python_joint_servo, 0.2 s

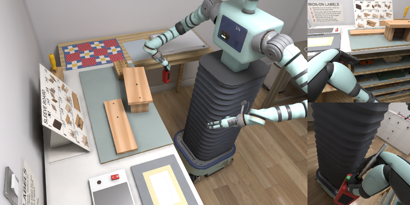R joints 6 45 -17 94 130 -131 -24, 244 -313 872, -42 -13 -90, -20 98 -5, 22, tips 12 21 104, 19 53 105, 5 57 105. L joints -20 68 -17 121 86 -20 29, 307 270 946, 3 -70 -71, -100 -3 -1, 81, tips 12 10 103, 18 -87 105, 4 -90 105. Torso joints 368. Base. Camera 1016 798 1867, -37 -61 -70, -87 48 5
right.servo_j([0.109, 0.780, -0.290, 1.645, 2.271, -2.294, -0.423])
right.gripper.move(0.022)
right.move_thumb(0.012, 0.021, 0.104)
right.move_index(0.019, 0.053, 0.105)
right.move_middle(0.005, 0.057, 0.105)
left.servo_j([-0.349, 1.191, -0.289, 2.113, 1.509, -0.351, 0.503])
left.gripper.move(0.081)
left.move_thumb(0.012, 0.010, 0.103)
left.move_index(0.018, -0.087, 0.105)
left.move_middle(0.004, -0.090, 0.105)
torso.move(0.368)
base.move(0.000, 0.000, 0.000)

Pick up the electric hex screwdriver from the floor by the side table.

right.servo_j([0.112, 0.839, -0.256, 1.742, 2.323, -2.183, -0.281])
right.gripper.move(0.007)
right.move_thumb(0.014, 0.041, 0.098)
right.move_index(0.019, 0.044, 0.101)
right.move_middle(0.005, 0.046, 0.100)
left.servo_j([-0.381, 1.192, -0.243, 2.156, 1.553, -0.293, 0.530])
left.gripper.move(0.080)
left.move_thumb(0.013, 0.010, 0.103)
left.move_index(0.018, -0.089, 0.104)
